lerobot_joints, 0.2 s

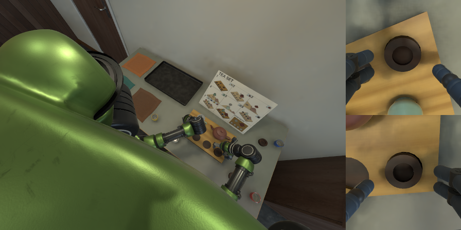R joints -1 -16 115 40 -96 96, 359 -148 73, 0 0 -100, -1 -100 0, 74, tips 0 -46 145, 12 45 146, -12 46 146. L joints -33 -13 113 -41 -102 -92, 360 122 75, 0 0 -100, 45 89 0, 73, tips 0 46 145, 12 -44 147, -12 -44 147. Torso joints 689. Base. Head 37 65. Camera 80 36 892, 33 25 -91, 61 -80 0
{"right_j1.pos": -0.6, "right_j2.pos": -15.9, "right_j3.pos": 114.9, "right_j4.pos": 40.2, "right_j5.pos": -96.3, "right_j6.pos": 96.5, "right_grip.pos": 59, "right_thumb_x.pos": 0.0, "right_thumb_y.pos": -46.1, "right_thumb_z.pos": 145.4, "right_index_x.pos": 11.5, "right_index_y.pos": 45.2, "right_index_z.pos": 146.4, "right_middle_x.pos": -11.5, "right_middle_y.pos": 45.6, "right_middle_z.pos": 146.4, "left_j1.pos": -33.4, "left_j2.pos": -13.1, "left_j3.pos": 112.9, "left_j4.pos": -40.8, "left_j5.pos": -101.5, "left_j6.pos": -91.5, "left_grip.pos": 58, "left_thumb_x.pos": 0.0, "left_thumb_y.pos": 45.7, "left_thumb_z.pos": 145.4, "left_index_x.pos": 11.5, "left_index_y.pos": -44.4, "left_index_z.pos": 146.9, "left_middle_x.pos": -11.5, "left_middle_y.pos": -44.4, "left_middle_z.pos": 146.9, "t1.pos": 689.3, "forward.pos": 0.0, "left.pos": 0.0, "turn_left.pos": 0.0, "pan.pos": 37.3, "tilt.pos": 65.3}

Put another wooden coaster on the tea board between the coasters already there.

{"right_j1.pos": 0.8, "right_j2.pos": -16.6, "right_j3.pos": 115.5, "right_j4.pos": 40.3, "right_j5.pos": -96.5, "right_j6.pos": 96.1, "right_grip.pos": 59, "right_thumb_x.pos": 0.0, "right_thumb_y.pos": -46.5, "right_thumb_z.pos": 145.3, "right_index_x.pos": 11.5, "right_index_y.pos": 45.5, "right_index_z.pos": 146.4, "right_middle_x.pos": -11.5, "right_middle_y.pos": 45.9, "right_middle_z.pos": 146.5, "left_j1.pos": -31.9, "left_j2.pos": -14.0, "left_j3.pos": 114.4, "left_j4.pos": -40.9, "left_j5.pos": -101.3, "left_j6.pos": -92.9, "left_grip.pos": 60, "left_thumb_x.pos": 0.0, "left_thumb_y.pos": 46.7, "left_thumb_z.pos": 145.4, "left_index_x.pos": 11.5, "left_index_y.pos": -44.5, "left_index_z.pos": 146.9, "left_middle_x.pos": -11.5, "left_middle_y.pos": -45.6, "left_middle_z.pos": 146.9, "t1.pos": 689.4, "forward.pos": 0.0, "left.pos": 0.1, "turn_left.pos": 0.0, "pan.pos": 37.3, "tilt.pos": 65.3}
